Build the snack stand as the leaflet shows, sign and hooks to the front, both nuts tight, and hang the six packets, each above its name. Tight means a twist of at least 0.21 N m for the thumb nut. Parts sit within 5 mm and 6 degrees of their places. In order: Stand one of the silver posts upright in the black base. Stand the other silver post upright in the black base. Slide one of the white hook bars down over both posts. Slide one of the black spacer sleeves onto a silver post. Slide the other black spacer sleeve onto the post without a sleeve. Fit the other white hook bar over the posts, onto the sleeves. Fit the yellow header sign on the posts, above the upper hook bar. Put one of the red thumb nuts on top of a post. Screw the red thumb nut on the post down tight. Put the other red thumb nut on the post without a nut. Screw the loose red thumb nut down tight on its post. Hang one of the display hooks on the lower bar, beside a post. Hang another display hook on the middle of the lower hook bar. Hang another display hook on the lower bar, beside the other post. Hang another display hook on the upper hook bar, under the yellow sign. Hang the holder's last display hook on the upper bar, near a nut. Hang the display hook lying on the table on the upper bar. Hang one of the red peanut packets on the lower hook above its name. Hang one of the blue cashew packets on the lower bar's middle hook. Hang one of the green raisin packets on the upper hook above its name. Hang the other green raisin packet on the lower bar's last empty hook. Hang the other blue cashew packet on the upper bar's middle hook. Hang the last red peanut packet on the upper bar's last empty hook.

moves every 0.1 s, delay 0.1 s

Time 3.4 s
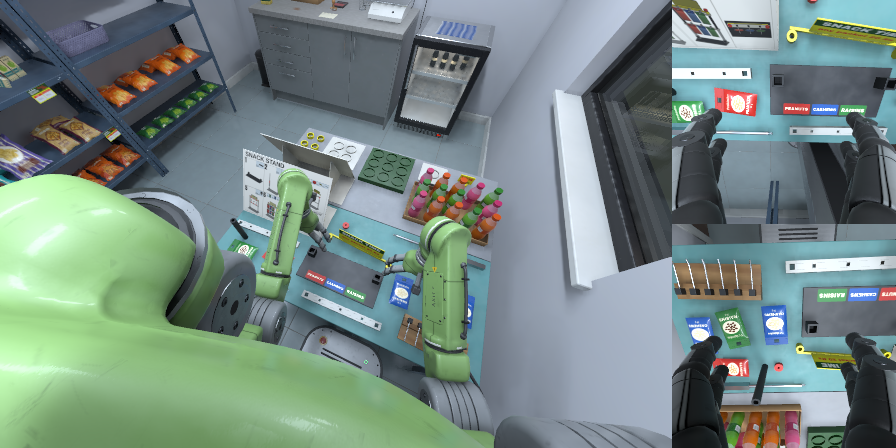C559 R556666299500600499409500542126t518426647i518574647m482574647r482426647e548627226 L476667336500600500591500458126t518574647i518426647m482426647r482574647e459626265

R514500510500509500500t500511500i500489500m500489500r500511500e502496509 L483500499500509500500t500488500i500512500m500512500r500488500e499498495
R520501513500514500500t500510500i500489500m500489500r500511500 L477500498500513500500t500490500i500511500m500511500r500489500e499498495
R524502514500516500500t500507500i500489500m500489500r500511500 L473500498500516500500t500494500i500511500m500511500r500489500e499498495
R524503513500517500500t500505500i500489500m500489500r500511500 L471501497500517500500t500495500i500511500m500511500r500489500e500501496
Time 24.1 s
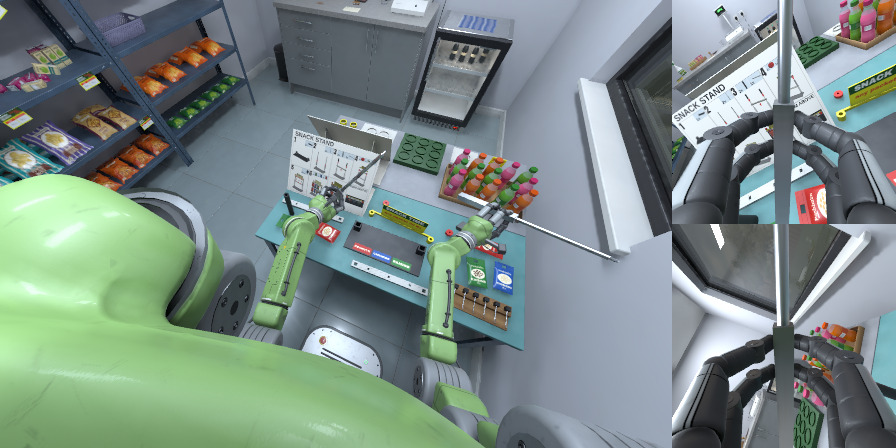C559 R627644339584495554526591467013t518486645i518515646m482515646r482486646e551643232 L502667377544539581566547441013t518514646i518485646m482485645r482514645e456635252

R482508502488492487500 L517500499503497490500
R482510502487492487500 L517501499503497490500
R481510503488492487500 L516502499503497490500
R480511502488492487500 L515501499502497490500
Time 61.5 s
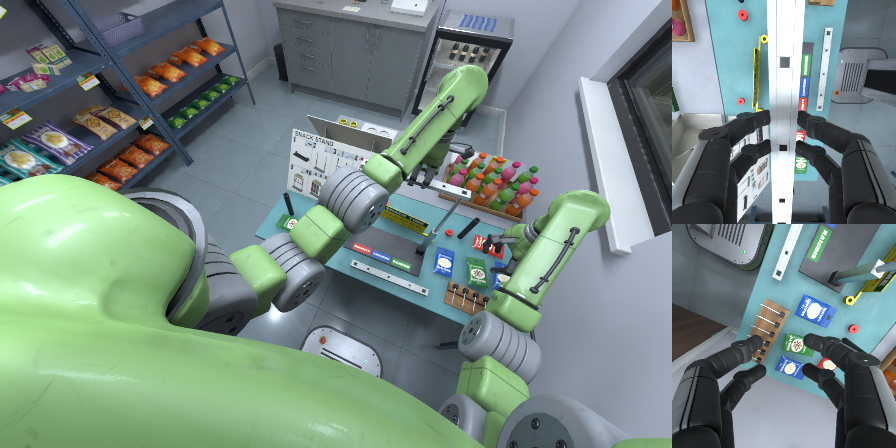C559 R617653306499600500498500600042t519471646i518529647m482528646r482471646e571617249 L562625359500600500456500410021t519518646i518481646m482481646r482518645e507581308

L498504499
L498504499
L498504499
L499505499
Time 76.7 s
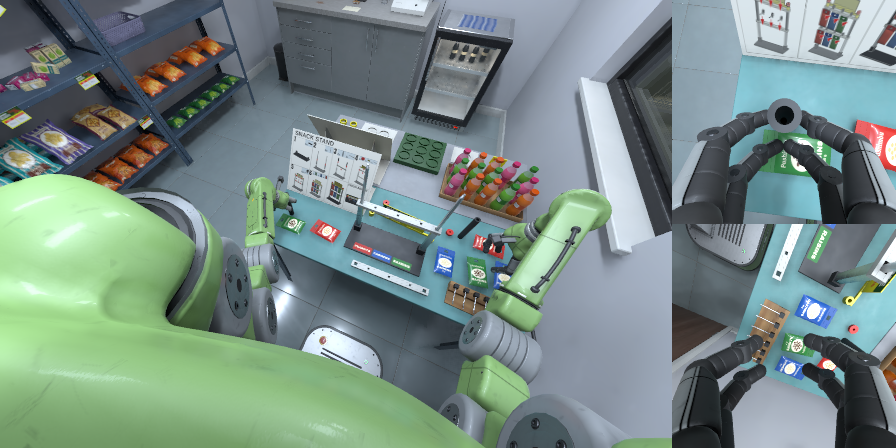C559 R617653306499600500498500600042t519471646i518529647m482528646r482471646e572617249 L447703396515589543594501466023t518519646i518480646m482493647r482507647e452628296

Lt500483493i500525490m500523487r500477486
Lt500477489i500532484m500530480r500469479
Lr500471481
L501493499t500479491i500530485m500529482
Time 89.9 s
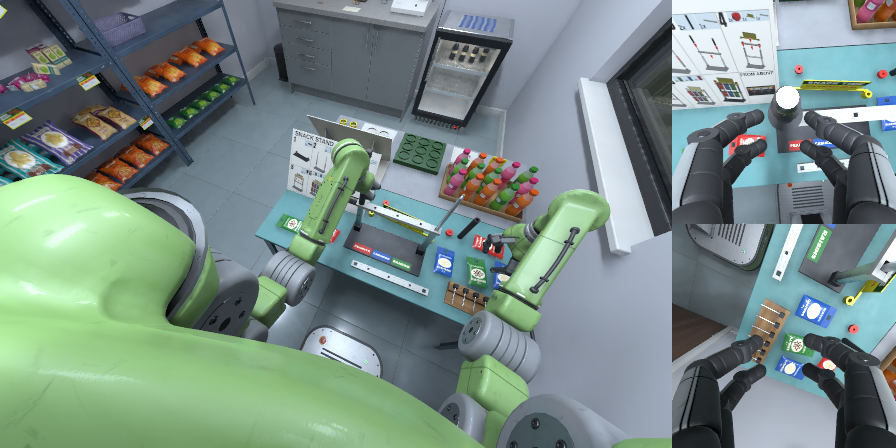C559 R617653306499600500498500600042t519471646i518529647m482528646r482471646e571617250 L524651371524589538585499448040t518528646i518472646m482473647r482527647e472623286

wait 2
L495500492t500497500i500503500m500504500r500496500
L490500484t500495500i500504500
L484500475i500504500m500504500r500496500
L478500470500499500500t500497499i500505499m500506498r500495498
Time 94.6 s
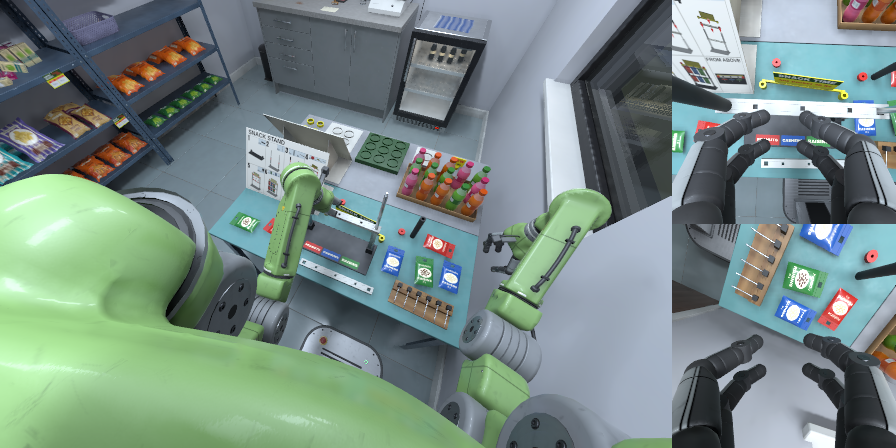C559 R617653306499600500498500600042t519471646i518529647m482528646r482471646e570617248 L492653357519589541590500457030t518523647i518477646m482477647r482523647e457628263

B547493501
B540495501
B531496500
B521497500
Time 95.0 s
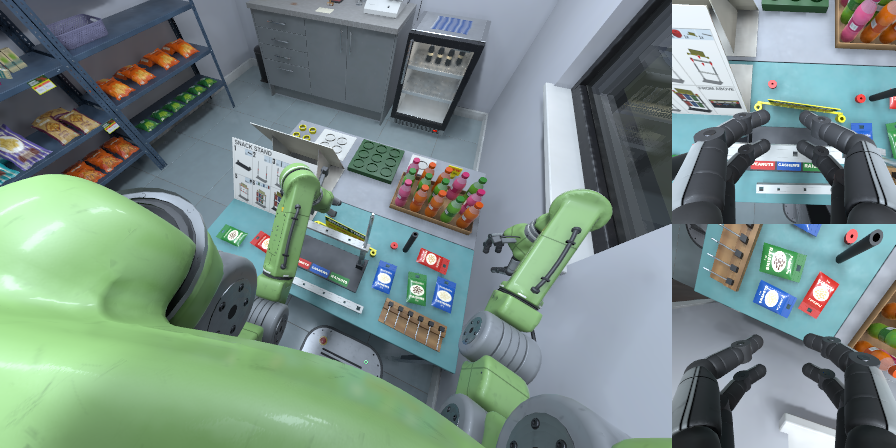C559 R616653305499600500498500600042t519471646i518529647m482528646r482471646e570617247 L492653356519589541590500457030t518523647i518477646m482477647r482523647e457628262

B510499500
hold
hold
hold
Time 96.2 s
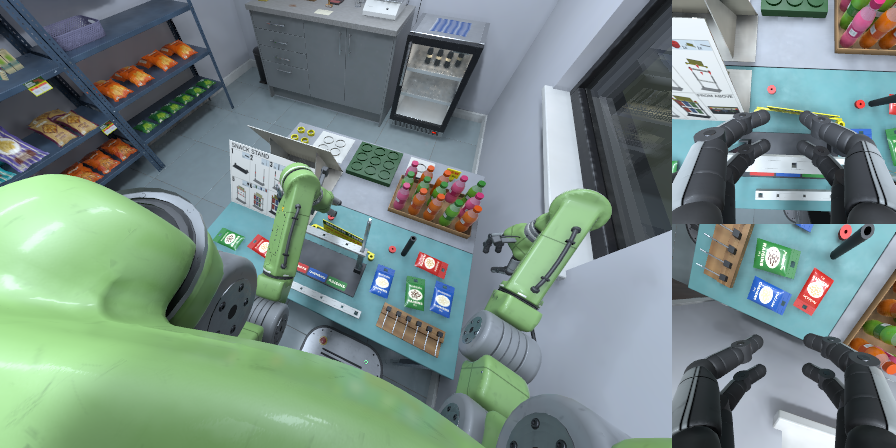C559 R617653306499600500499500600042t519471646i518529647m482528646r482471646e571617250 L492653357519589541590500457030t518523647i518477646m482477647r482523647e459628265

R490499507502512502500t500502500i500497500m500497500r500502500 L500504510496500502500t500498500i500502500m500503500r500498500
R487499509503515503500t500500501i500502500m500502500r500499500 L501505512495500502500t500501501i500499501m500498501r500502501
R485499509504516503500t500498501r500497501 L501505513495500502500m500496501
R484498509504517503500 L500504513495500502500
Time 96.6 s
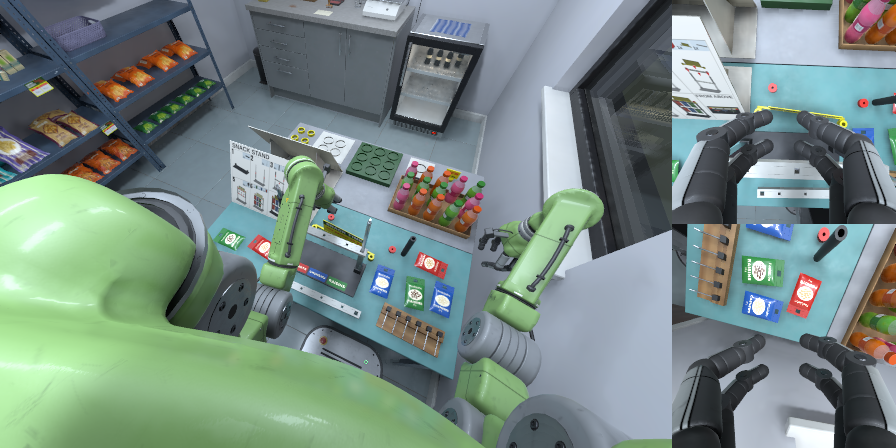C559 R612653310496600504518496598037t519473647i518526646m482526646r482474646e570616249 L493656361517592535590500457025t518521646i518480646m482480647r482520646e461627271

R485498507504517503500 L499504512495500502500
R486498507504516503500 L499503511495500502500i500499500
R486499508504516504500 L499504511495500503500
R486499510504516504500 L499504512495500503500
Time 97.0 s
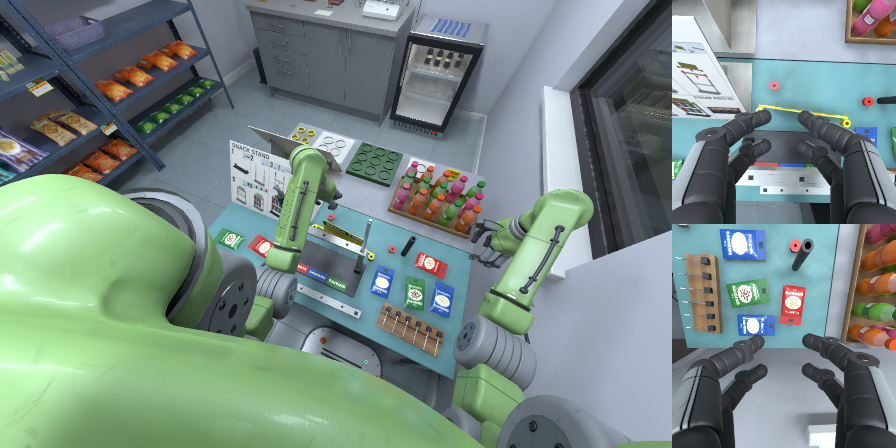C559 R606653314494599511541492591039t519472647i518527646m482528646r482473646e567615248 L493658367514595528590500457027t518522647i518478646m482478647r482522647e463625279

R486500509504517503500 L500505513495500502500
R485500509504517503500 L500504513496500502500
R484498509504516503500 L500505512496500502500
R485498508504516503500 L500507511496500502500
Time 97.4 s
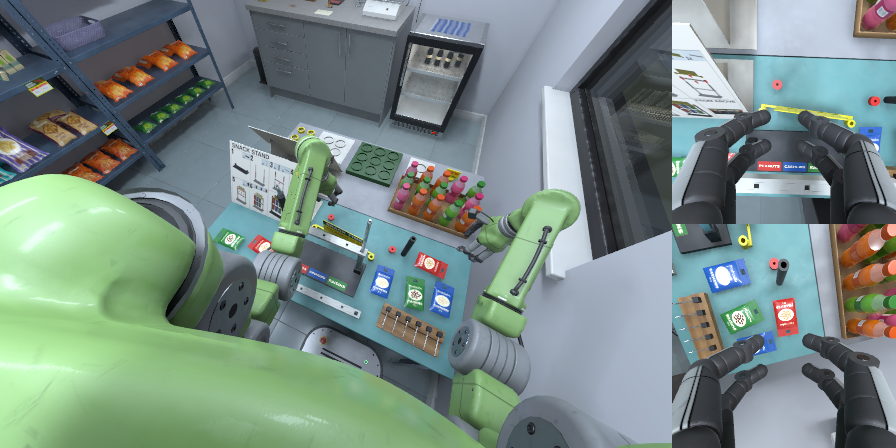C559 R600653318493598518562490578039t519472647i518528646m482528646r482473646e565616246 L493660372510597521590500457028t518522647i518478646m482478647r482522647e466622288

R485499508504516503500 L500508511496500501500
R485499509504517503500 L501507511497500501500
R485499509504517504500 L502508510497500502500
R485499509504516504500 L502508509497500502500
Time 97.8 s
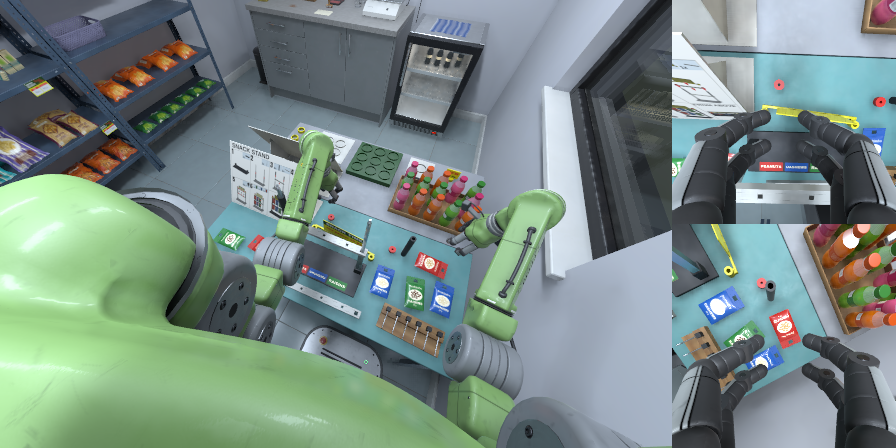C559 R594652323494597525580489559039t519472647i518528646m482528646r482473646e562617244 L493664377507599515590500457028t518522647i518478646m482478647r482522647e468620295

R486499508504516503500 L502509509498500501500
R485499508504516503500 L502509509498500501500
R484500508504517503500 L501510508498500501500
R484499508504517503500 L501511508498500501500
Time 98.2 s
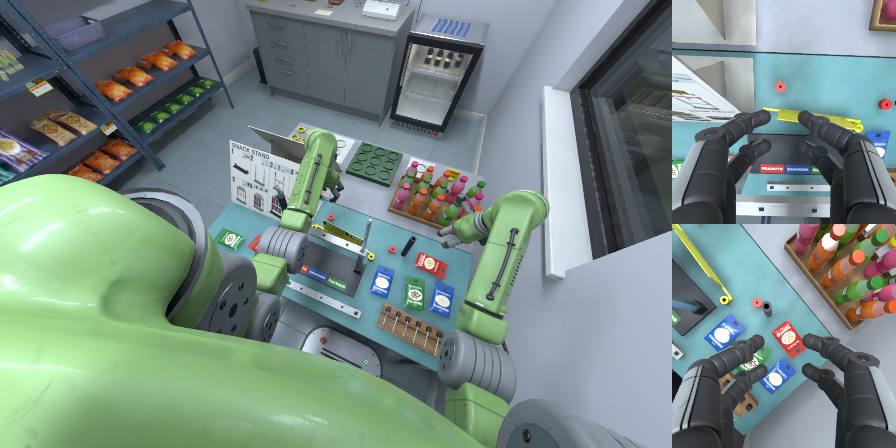C559 R588652327497595531592491538039t519472647i518528646m482528646r482473646e559618242 L494668381505599510590500457028t518522647i518478646m482478647r482522647e470619301

R484499508504516503500 L501512508497500501500
R485499508504516503500 L502511509497500501500
R485498508504516503500 L502511509498500501500
R485498508504516503500 L501511508498500501500
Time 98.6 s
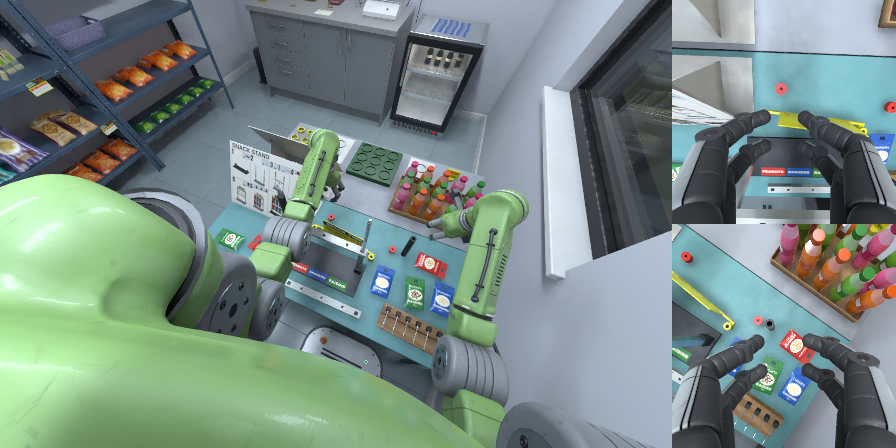C559 R582652332501593537599493514039t519472647i518528646m482528646r482473646e556619240 L495674385503600506590499457028t518522647i518478646m482478647r482522647e471617307

R485498508504516504500 L501511508498500501500
R486499508503516504500 L501510508498500501500
R487499508503515503500e495493500 L501509508499500501500e502498508
R489499507503513502500 L501507507499500501500e504498512
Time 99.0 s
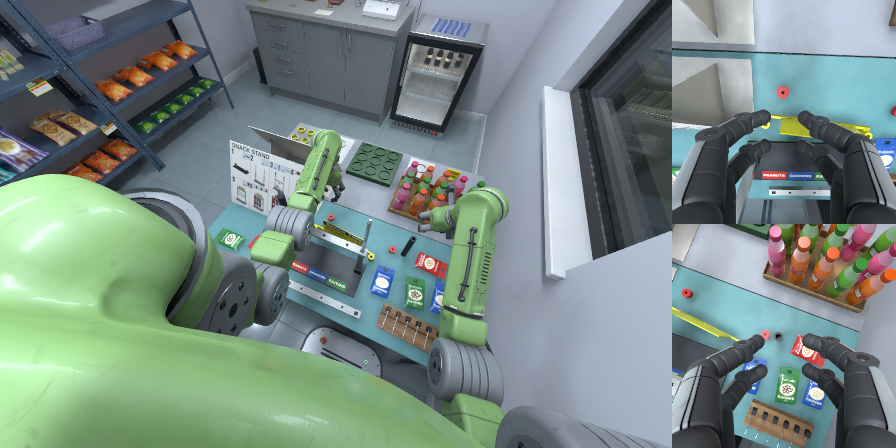C559 R576652336506591540599498490039t519472647i518528646m482528646r482473646e553619240 L496679389502600502590499457028t518522647i518478646m482478647r482522647e473615313

R491499504503510502500 L501505505499500501500
R494499502502507501500 L501503502
R497499501 L501501500500500500500
hold
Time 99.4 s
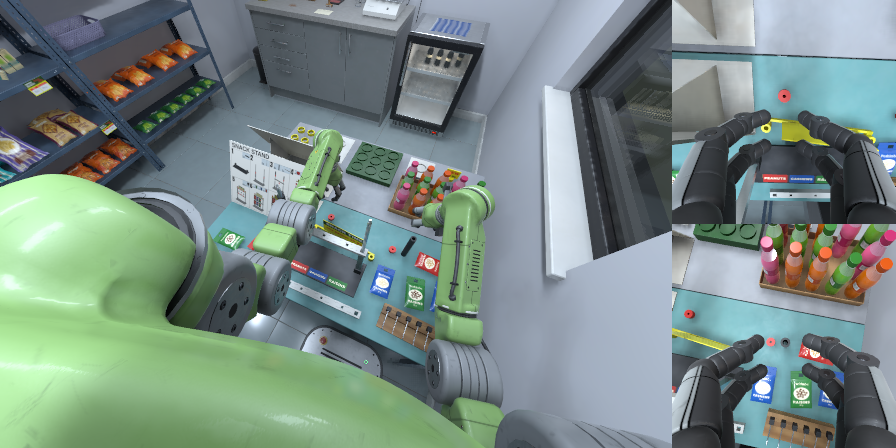C559 R573651338510590542597500476039t519472647i518528646m482528646r482473646e552617239 L496681391501600501590500457028t518522647i518478646m482478647r482522647e474614317

hold
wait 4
L501499499
hold
hold
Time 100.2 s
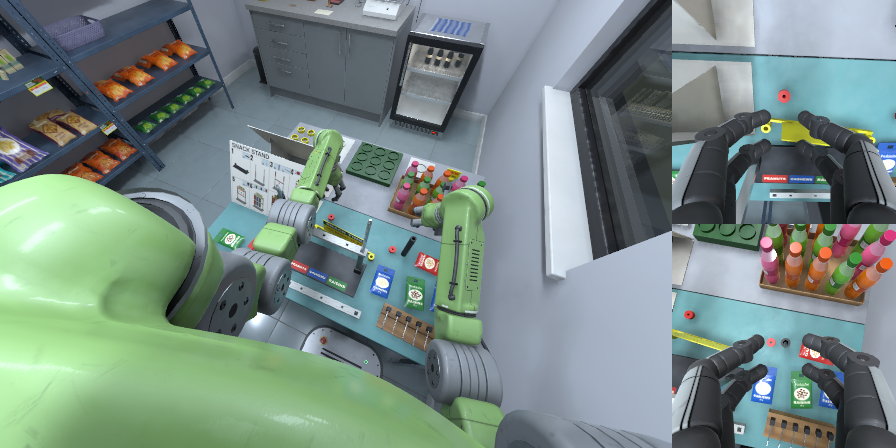C559 R573651338510590542597500477039t519472647i518528646m482528646r482473646e552617240 L496681391501600500590500457028t518522647i518478646m482478647r482522647e474614317

hold
R500501499e500501501 L499501498e500501501
R500506499e500506501 L499506498e500507501
R500514498e500513501 L500514499e501513502
R500522498e500519500 L500521499e501517502
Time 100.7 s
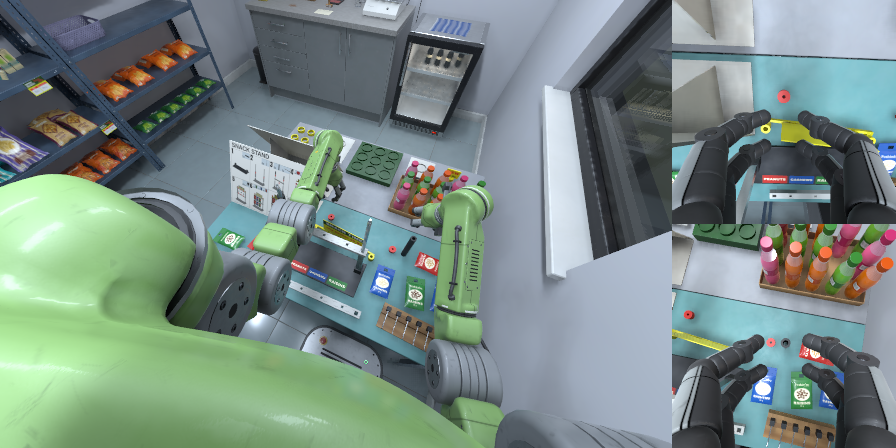C559 R573652338510590542597500477039t519472647i518528646m482528646r482473646e552617240 L496681391501600500590500457028t518522647i518478646m482478647r482522647e474614317

R501523499e500520500 L500521499e501518502
R500520499e500519501 L500519499e501518501
R500516499e500518501 L500516499e501518501
R500517498e500518502 L500517499e501518501
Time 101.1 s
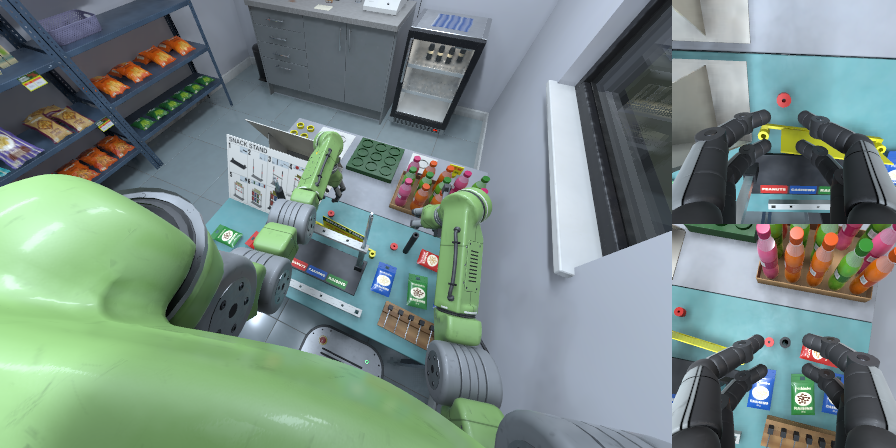C559 R573653338510590542597500477039t519472647i518528646m482528646r482473646e552617239 L496682391501600500590500457028t518522647i518478646m482478647r482522647e474614317

R500518499e500519501 L500518499e501518502
R500519499e500519502 L500518499e501518502
R500518499e500519502 L500517499e501518501
R500518499e500518501 L500517499e501518501
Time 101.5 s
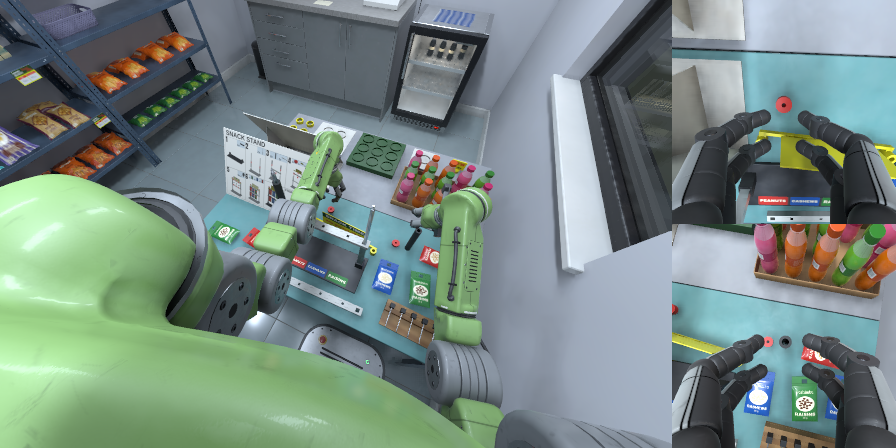C559 R573653338510590542597500477039t519472647i518528646m482528646r482473646e552617239 L496682391501600500590500457028t518522647i518478646m482478647r482522647e475614318

R500517499e500518501 L500517499e501518501
R500516498e500518502 L500516499e501518501
R500512498e501517502 L500512499e501517501
R500506499e501510503 Le501510501
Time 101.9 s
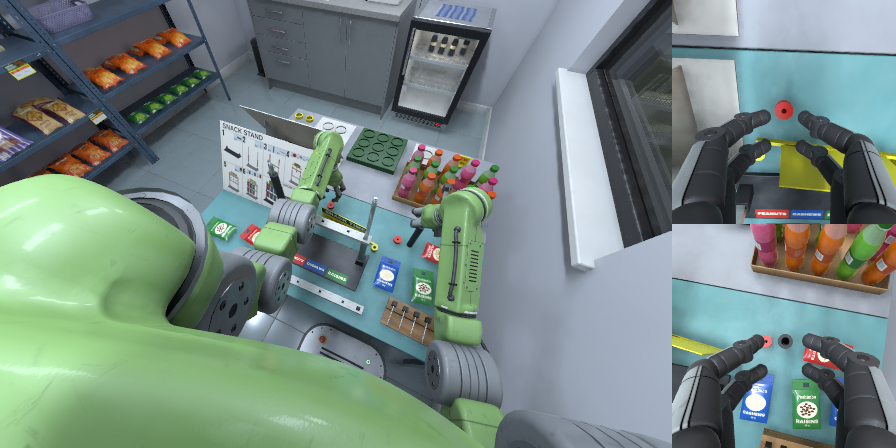C559 R573653338510590542597500477039t519472647i518528646m482528646r482473646e552617239 L496682391501600500590500457028t518522647i518478646m482478647r482522647e474614317

hold
L500499498
hold
hold
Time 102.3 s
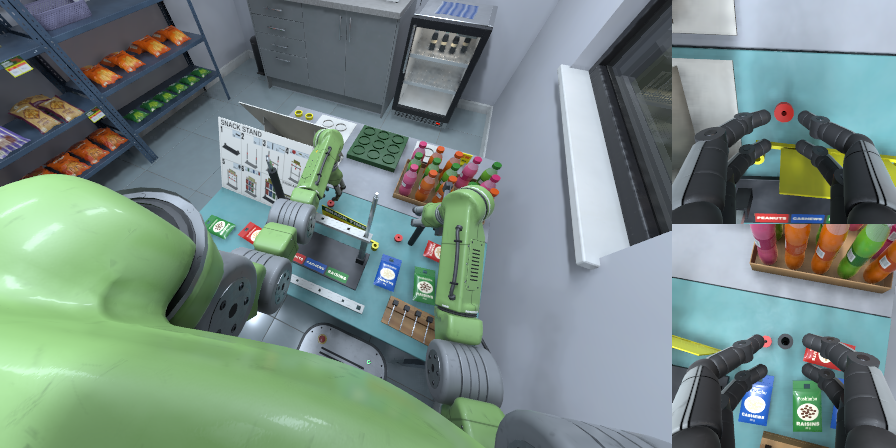C559 R573651338510590542597500477039t519472647i518528646m482528646r482473646e552617240 L496681391501600501590500457028t518522647i518478646m482478647r482522647e474614317

R500504499t500502499i500498500m500498500r500501500 L500502500
R501508500t500504499i500495499m500495499r500505499 L500506500
R501512500t500501500i500499500m500499500r500501500 L500509499
R501515499t500504499i500495499m500495499r500505499 L500510499
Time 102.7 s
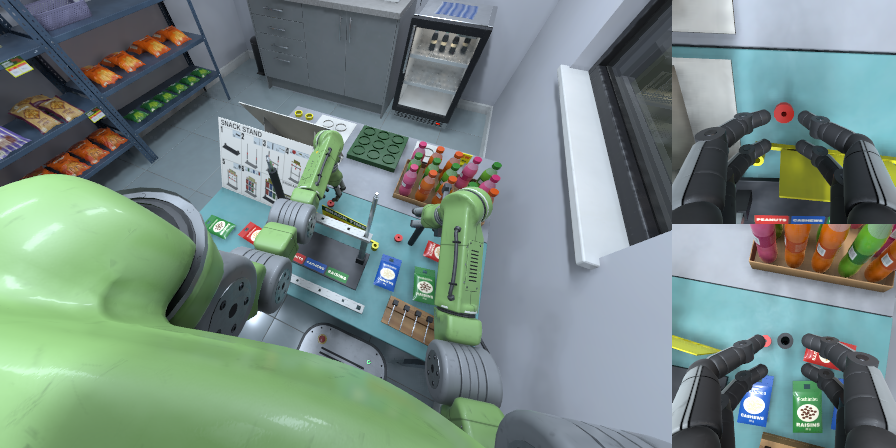C559 R573653339510590542597500477036t519474646i518526646m482526646r482474646e552617240 L496682391501600500590500457028t518522647i518478646m482478647r482522647e475614318

R500517499t500499501i500501501m500501501r500499501 L500510499
R501517500500500500500 L501510500
R501517500t500498501 L501511499500501501500
R501516500 L500510499
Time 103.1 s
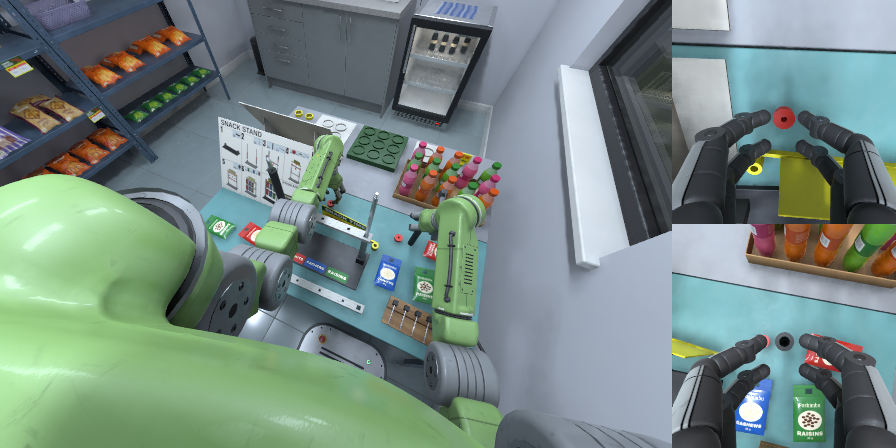C559 R574660339510590542597500477034t519475647i518525647m482525646r482475646e552620239 L497687392501600500590500457028t518522647i518478646m482478647r482522647e475615318

R500516500r500499500 L500510498
R500516500 L499511497
R499517499 L500510498
R499517498 L500509500
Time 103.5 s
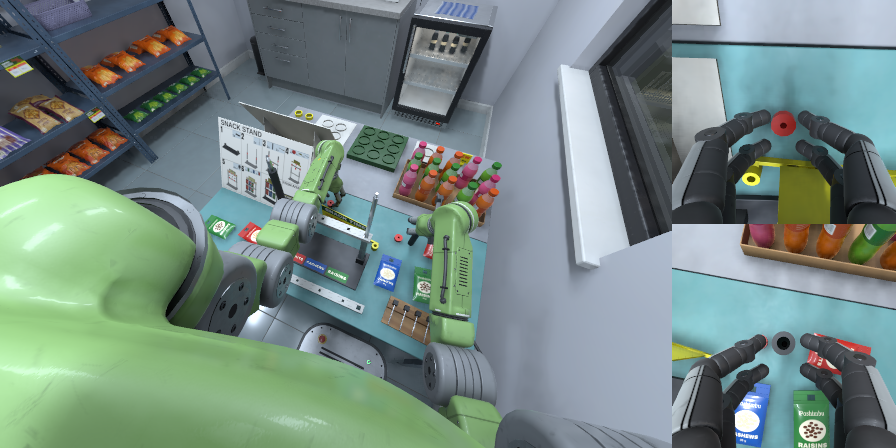C559 R574667339510590542597500477035t519474647i518525647m482526647r482474647e552622238 L497692391500600500590500456028t518522647i518478646m482478647r482522647e475615319

R499516498 L501509500
R499514499 L500508499
R500510499 L500506499
R500505499 L499503499
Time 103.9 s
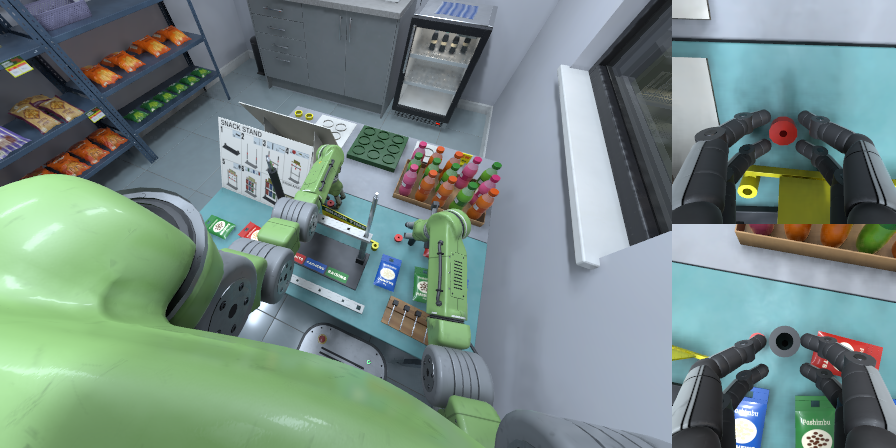C559 R573674339510590542597500477035t519474647i518525647m482526647r482474647e551624238 L497696391500600500590500456028t518522647i518478646m482478647r482522647e476616320

R500502499
hold
hold
hold
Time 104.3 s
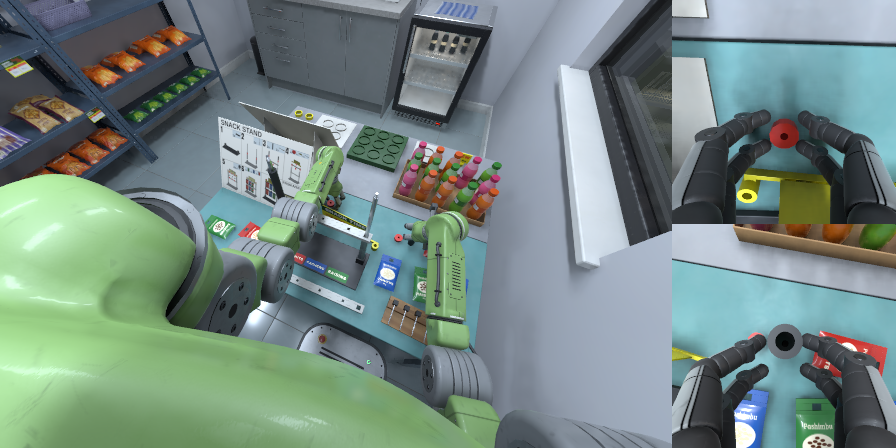C559 R574676339510590542597500477035t519474647i518525647m482526647r482474647e551624238 L496697392500600500590500456028t518522647i518478646m482478647r482522647e475616320

Rt500506500i500494500m500495500r500505500 Lt500495500i500505500m500505500r500495500
hold
Rt500506500i500494500m500495500r500505500 Lt500495500m500505500r500495500
Rt500506500i500494500m500495500r500505500 Lt500495500i500505500m500505500r500495500
Rt500506500i500494500m500495500r500505500 Lt500495500i500505500m500505500r500495500
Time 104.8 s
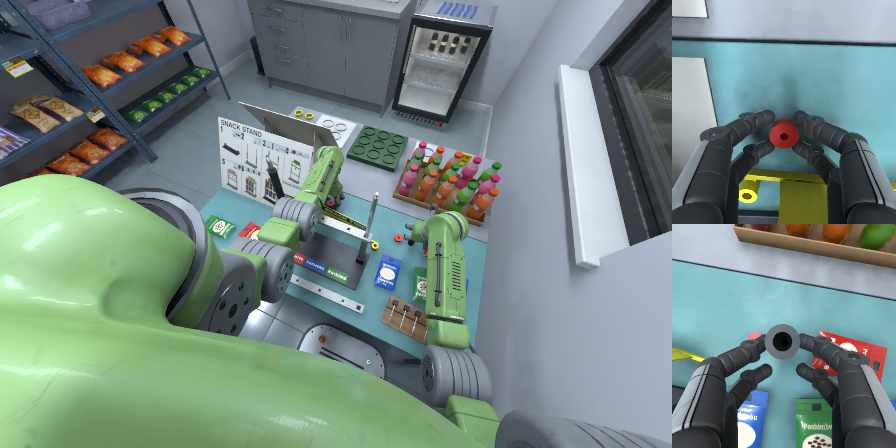C559 R574676339510590542597500477023t519481647i518520647m482521647r482479647e551624238 L496697392500600500590500456018t518516647i518483646m482483647r482517647e475616320

Rt500503500i500499500m500495500r500505500 Lt500495500i500505500m500505500r500495500
Rt500500499i500499499m500495500r500505500 Lt500495500i500505500m500505500r500495500
Rm500495500r500505500 Lt500495500i500505500m500501500r500494500
Rm500495500r500505500 Lt500499499i500501499m500502499r500498499
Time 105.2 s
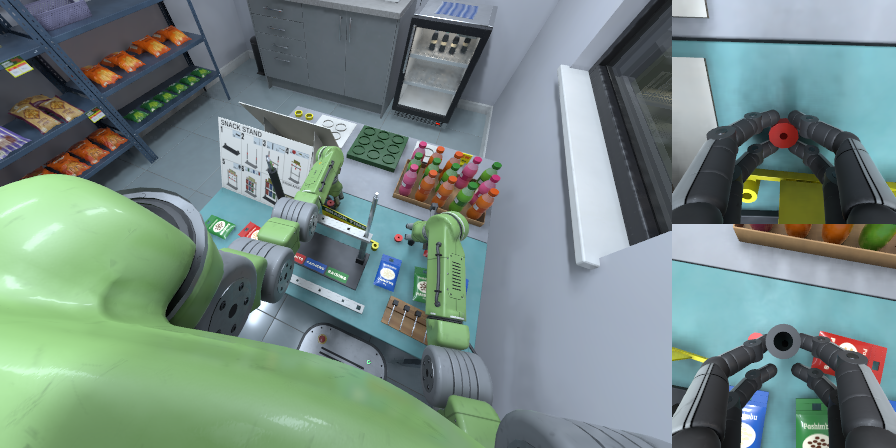C559 R574676339510590542597500477021t519482647i518519647m482515647r482485647e551624238 L496697392500600500590500456007t518511647i518488647m482487647r482512647e475616320

Rm500495500r500505500 L500500499t500493497i500509496m500511495r500490495
Rm500495500r500505500 Lt500487494i500519491m500521490r500482491
Rm500495500r500505500 Lt500483491i500524487m500526486r500476487
Rm500495500r500506500 Li500523488m500524488
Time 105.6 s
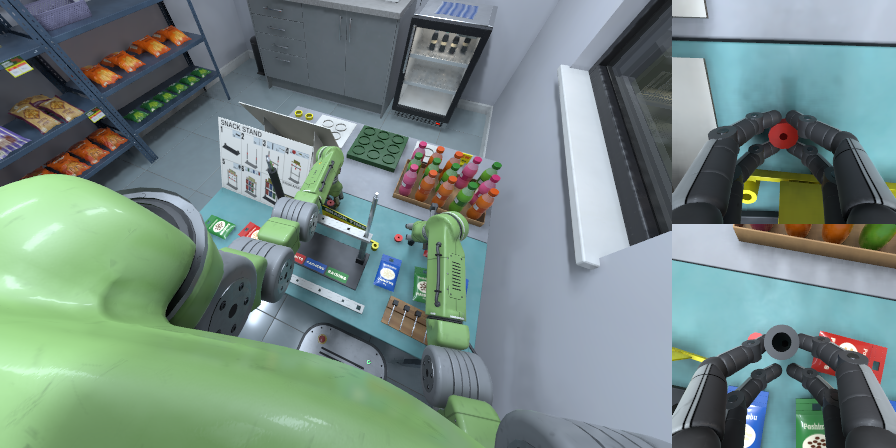C559 R574676339510590542597500477021t519482647i518519647m482509647r482490647e551624238 L497697392500600500590500456000t519507646i518491645m482489646r482510646e475616320

Rt500503499i500495498m500496498r500504498 Lt499489494i500519490
Rt500510496i500485494m500488493r500512493 Lm500516492
Rt500516493i500477490m500480488r500520488
Rt500517492i500476489m500478487r500522487
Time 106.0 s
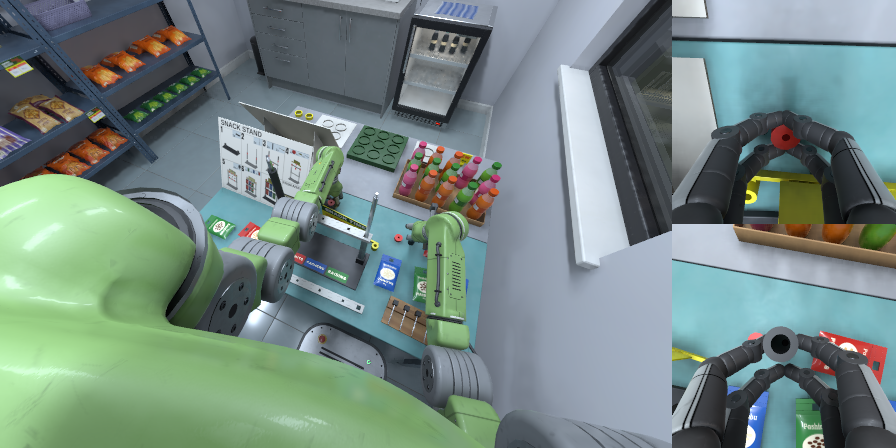C559 R574676339510590542597500477018t519483646i518517646m482506645r482494645e551624238 L497697392500600500590500456000t520502643i518495643m482496643r482509645e475616320

Rt500517493m500479488r500521488
Rt500516494
hold
hold
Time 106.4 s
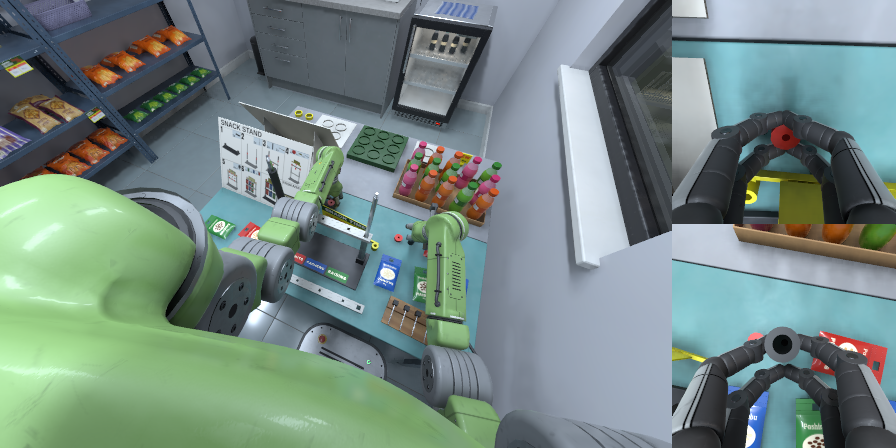C559 R574676339510590542597500477017t518484646i518517646m482505645r482495645e551624238 L497697392500600500590500456000t520502643i518495643m482496644r482509645e475616320

Lt499494496i500514493m500514493r500481490
Lt499502500i500504498m500503498r500492496
Lt499512503i500492502m500491502r500505500
Lt499515503i500487503m500486503r500509501
Lt499515503i500486503m500485503r500510501
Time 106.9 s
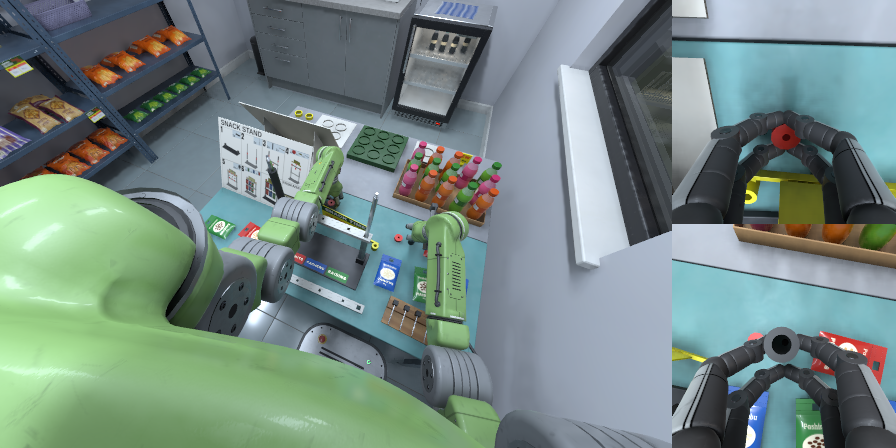C559 R574676339510590542597500477017t518484646i518517646m482505645r482495645e551624238 L497697392500600500590500456000t520506644i518494644m482494644r482510645e475616320

Lt499510502i500490502r500509501
Lt499506501i500497501m500497501r500506501
Lt499500500r500501500
Lt500497500m500501500r500498500
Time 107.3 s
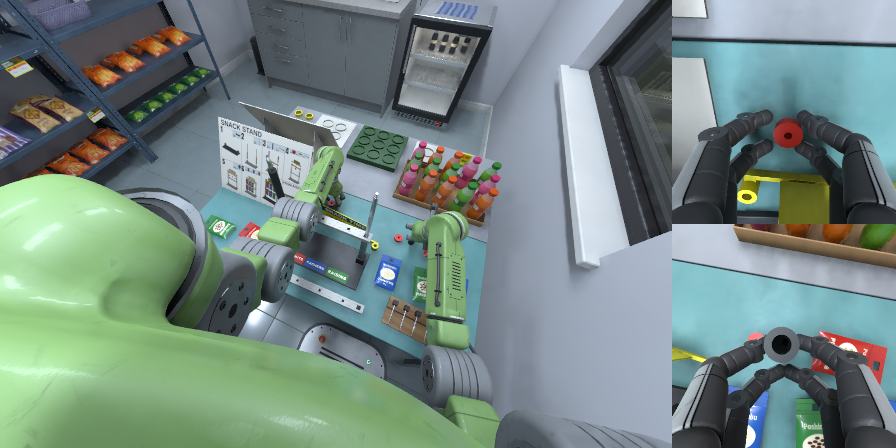C559 R574676339510590542597500477017t518484646i518517646m482505645r482495645e551624238 L497697392500600500590500456026t518522647i518480647m482480647r482521647e475616320

hold
hold
hold
hold
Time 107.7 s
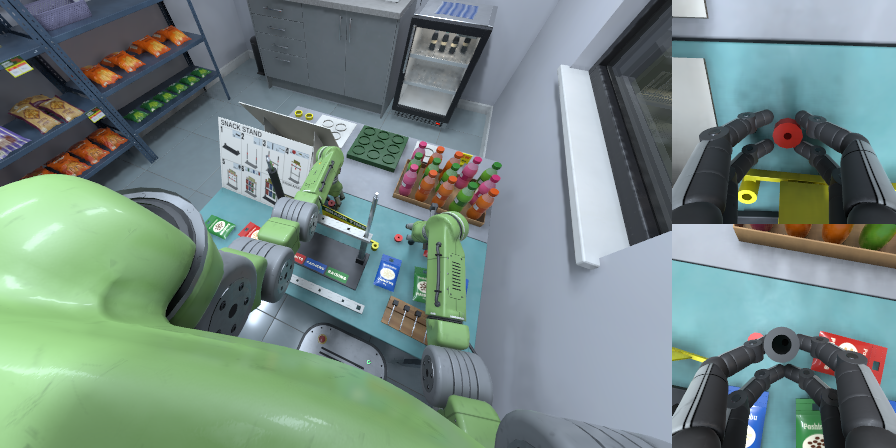C559 R574676339510590542597500477017t518484646i518517646m482505645r482495645e551624238 L497697392500600500590500456022t518519647i518481647m482481647r482519647e475616320

Lt500494500i500506500m500506500r500495500
hold
Lt500494500i500506500m500506500r500495500
Lt500494500i500506500m500506500r500495500
Lt500493500i500506500m500501500r500495500
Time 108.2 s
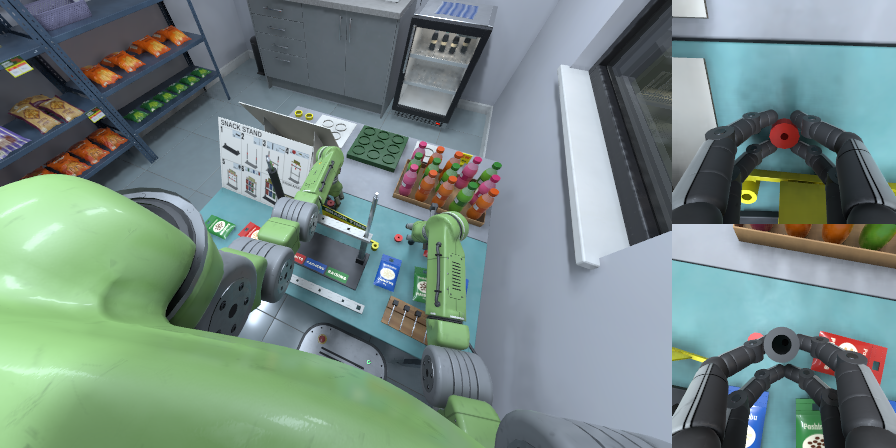C559 R574676339510590542597500477017t518484646i518517646m482505645r482495645e551624238 L497697392500600500590500456011t518513647i518486647m482486647r482515647e475616320

Lt500493499i500506499r500495500
Lt500493499i500507499r500494500
Lm500501499r500494499
Lr500493499
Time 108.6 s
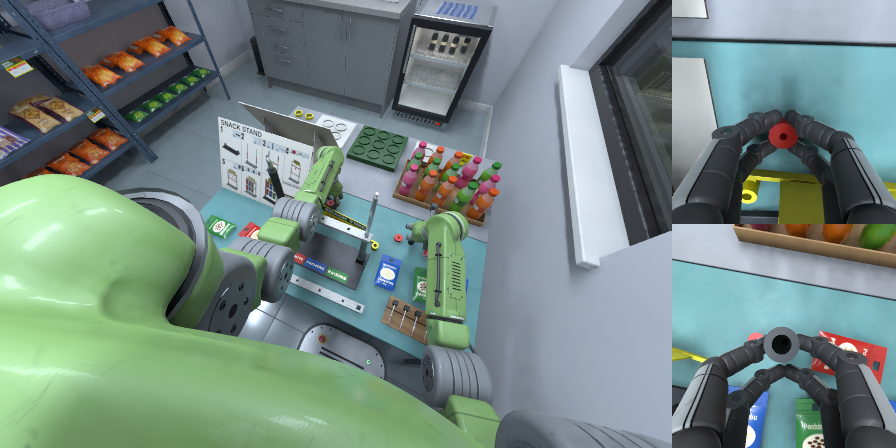C559 R574676339510590542597500477017t518484646i518517646m482505645r482495645e551624238 L497697392500600500590500456000t519507647i518491647m482485648r482511648e475616320

Lt500495498i500507497m500509497r500493497
Lt500491496i500513494m500514495r500488495
Lm500514495r500488494
Lr500489495
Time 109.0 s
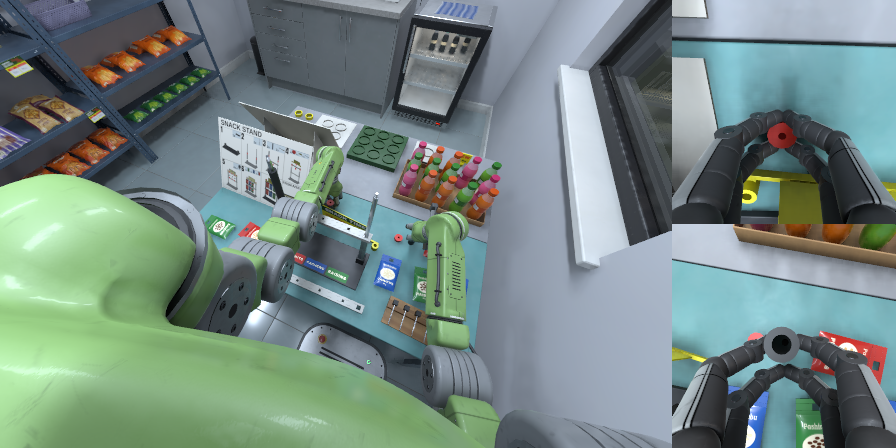C559 R574676339510590542597500477017t518484646i518517646m482505645r482495645e551624238 L496697392500600500590500456000t519503647i518493647m482489646r482508647e475616320

hold
hold
hold
R500498499 L500497498
R500492499e501494502 L500492498e500493501
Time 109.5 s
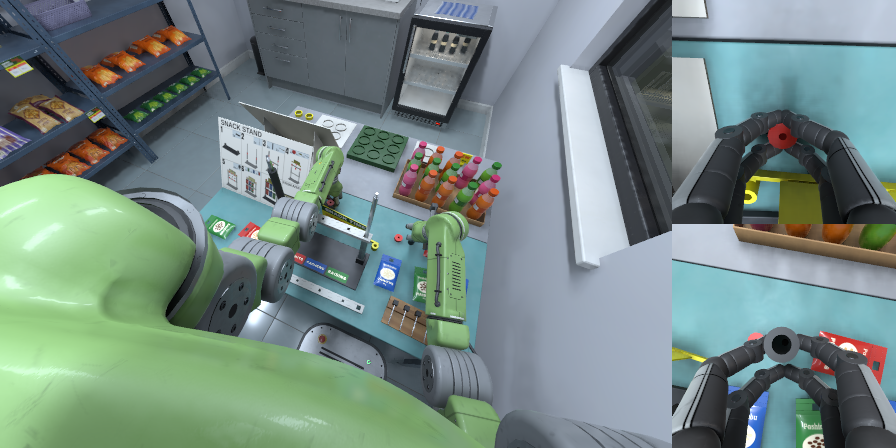C559 R574676339510590542597500477017t518484646i518517646m482505645r482495645e551624238 L496697392500600500590500456000t519502646i518494647m482492645r482508647e475616320

R500484499e501486502 L500484499e501484502
R500477499e501479502 L500476499e501477502
R500473499e501476502 L500472498e500476501
R500471499e501475502 L500471499e500475501
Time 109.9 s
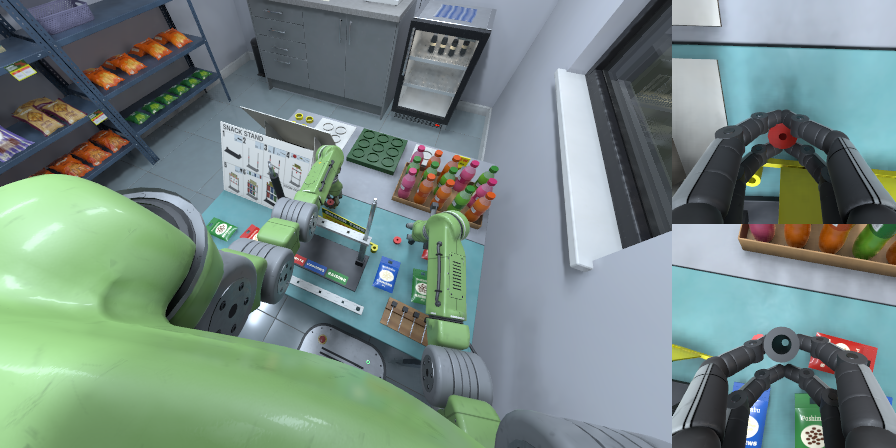C559 R574675339510590542597500477017t518484646i518517646m482505645r482495645e551625237 L496696391500600500590500456000t519502646i518494647m482492645r482508647e475617319

R500474498e501476502 L500473499e501475502
R500477498e501476502 L500476499e501475502
R500477499e501476502 L500476499e501475502
R500476499e501476502 L500476499e500475502
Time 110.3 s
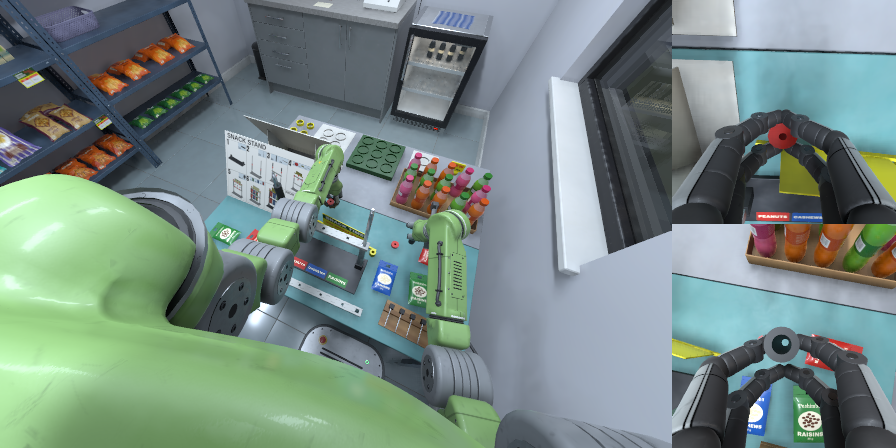C559 R574674339510590542597500477017t518484646i518517646m482505645r482495645e551625238 L497695391500600500590500456000t519502646i518494647m482492645r482508647e475617319

R500476499e501477502 L500475499e500476502
R500479499e501478502 L500479498e500477502
R500485499e501481502 L500485498e501479503
L500493498
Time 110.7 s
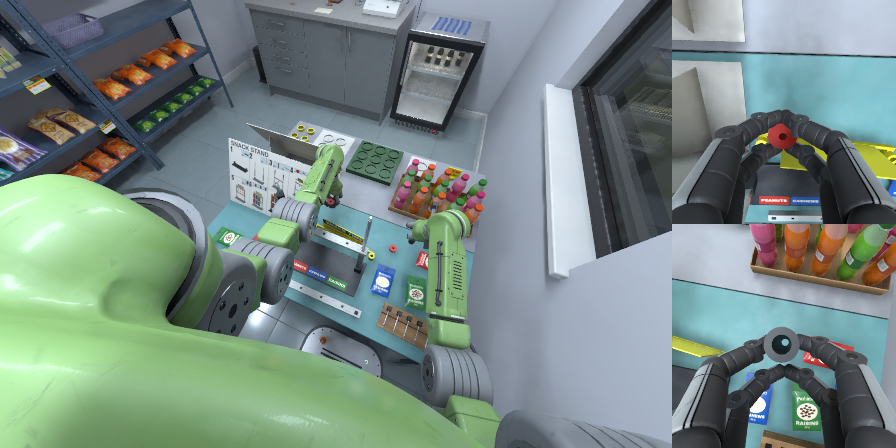C559 R574675339510590542597500477017t518484646i518517646m482505645r482495645e551625238 L497696391500600500590500456000t519502646i518494647m482492645r482508647e475617319

hold
hold
R500498499
hold
